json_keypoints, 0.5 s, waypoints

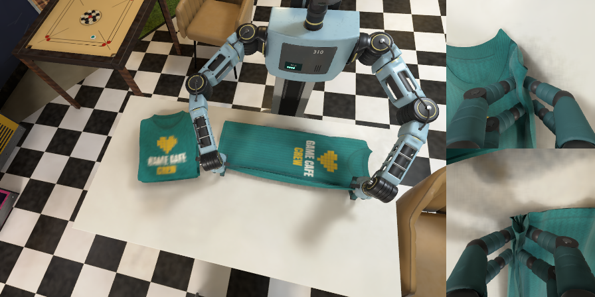R 501 -285 24, -31 0 -95, -95 0 31, 0, tips 18 -7 129, 19 9 129, -19 1 126, -19 -16 128. L 502 291 25, -31 0 -95, 95 -1 -31, 0, tips 19 7 130, 19 -8 130, -19 5 127, -19 20 129. Base. Camera 870 -95 1064, -39 -17 -91, -21 97 -10
{"right": {"points": [538.5, -285.6, 138.3, 510.6, -285.0, 21.1, 491.6, -285.1, 27.4], "thumb": [18.2, -7.2, 129.4], "index": [18.6, 9.0, 129.5], "middle": [-18.6, 1.4, 126.1], "ring": [-18.6, -16.3, 128.0]}, "left": {"points": [539.7, 291.8, 138.9, 511.8, 291.3, 21.8, 492.8, 291.4, 28.0], "thumb": [18.8, 7.3, 130.1], "index": [18.6, -8.3, 129.6], "middle": [-18.6, 4.8, 126.7], "ring": [-18.6, 19.9, 128.9]}, "base": [0.0, 0.0, 0.000]}

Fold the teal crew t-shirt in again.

{"right": {"points": [537.4, -284.8, 143.2, 515.7, -284.9, 24.8, 496.4, -284.9, 30.0], "thumb": [18.2, 8.8, 119.4], "index": [18.6, -18.0, 111.5], "middle": [-18.6, -14.6, 114.1], "ring": [-18.6, 5.7, 117.0]}, "left": {"points": [539.1, 290.9, 143.2, 517.1, 291.2, 24.8, 497.8, 291.3, 30.1], "thumb": [18.8, -8.7, 120.1], "index": [18.6, 18.7, 112.6], "middle": [-18.6, 21.8, 112.7], "ring": [-18.6, -6.1, 116.9]}, "base": [-0.3, 1.0, 0.001]}
